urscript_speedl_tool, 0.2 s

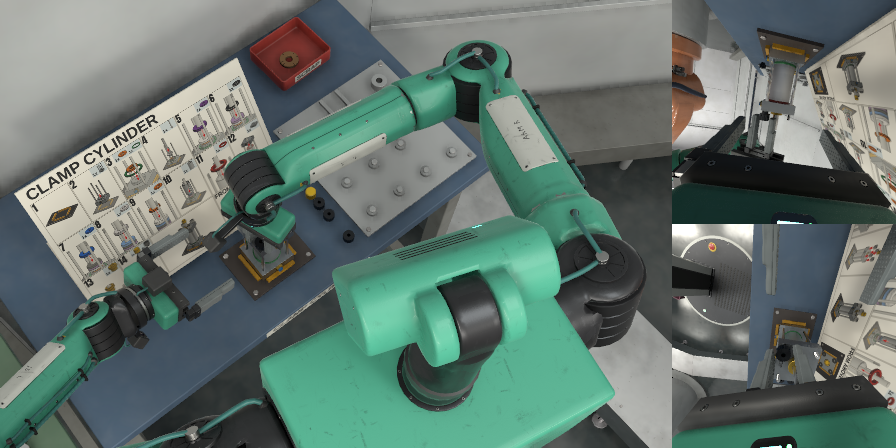R -75 1286 570, 0 100 1, -85 -1 53, 27. L -167 1299 537, 72 21 66, -67 0 74, 110. Base. Camera 1436, 4 91 42, 100 -4 0

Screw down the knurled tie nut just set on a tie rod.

speedl(in_tool([-0.003, -0.004, 0.004, -0.01, 0.01, -2.09]), a=5) # right
rq_move(193) # right
speedl(in_tool([0.000, 0.000, 0.000, 0.00, 0.00, 0.00]), a=5) # left
rq_move(1) # left
set_base([0.000, 0.000, 0.00])
